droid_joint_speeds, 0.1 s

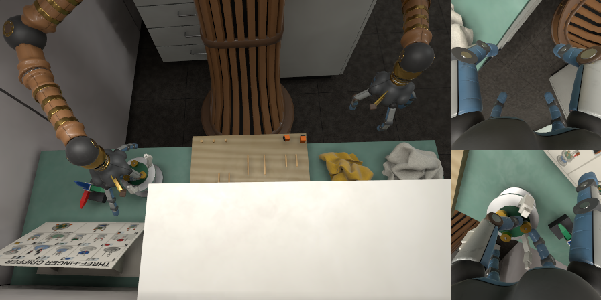R joints 72 71 -102 105 68 -84 135, 604 -417 136, 0 0 -100, -15 -99 0, 24, tips 0 -22 179, 128 0 172, 0 22 179, -120 0 175. L joints -59 -55 67 130 50 -97 104, 340 499 109, 0 0 -100, -1 -100 0, 150, tips 0 85 179, 85 0 179, 0 -84 179, -84 0 179. Torso joints 498. Base. Camera 861 50 1125, -33 -10 -94, -1 99 -10

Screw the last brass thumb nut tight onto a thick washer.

[-0.05, 0.16, -0.13, 0.00, 0.11, 0.16, -1.84, 0.87, 0.000, 0.000, 0.000, 0.000, 0.000, 0.000, 0.000, 0.000, 0.000, 0.000, 0.000, 0.000, 0.00, 0.00, 0.00, 0.00, 0.00, 0.00, 0.00, 0.23, 0.000, 0.000, 0.000, 0.000, 0.000, 0.000, 0.000, 0.000, 0.000, 0.000, 0.000, 0.000, 0.000, 0.000, 0.000, 0.00]
